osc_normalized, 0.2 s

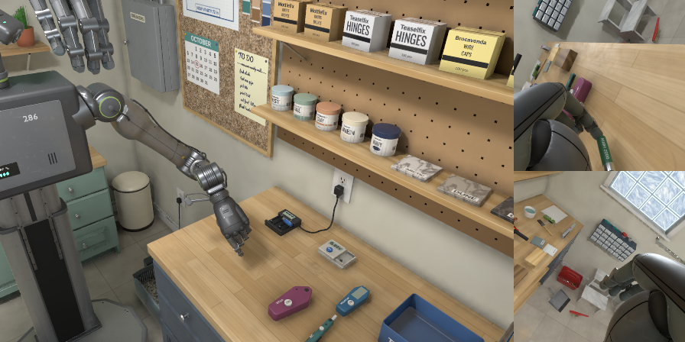R 677 54 782, 0 0 -100, 100 0 0, 114, tips 18 -13 147, 25 124 148, 5 125 149, -15 125 145, -33 123 122. L 527 464 69, 12 32 -94, -94 34 -1, 29, tips 18 -24 148, 18 -87 149, 7 -54 75, -12 -51 67, -26 -50 61. Camera 1284 -137 929, -64 57 -51, 65 76 3

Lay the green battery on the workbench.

[0.000, -0.002, 0.000, 0.000, 0.000, 0.000, -1.00, 0.000, 0.000, 0.000, 0.000, 0.000, 0.000, 0.000, 0.000, 0.000, 0.000, 0.000, 0.000, 0.000, 0.000, 0.000, 0.092, -0.275, -0.057, -0.045, 0.029, -0.057, 0.77, 0.000, 0.000, 0.000, 0.000, 0.000, 0.000, 0.000, 0.000, 0.000, 0.000, 0.000, 0.000, 0.000, 0.000, 0.000]
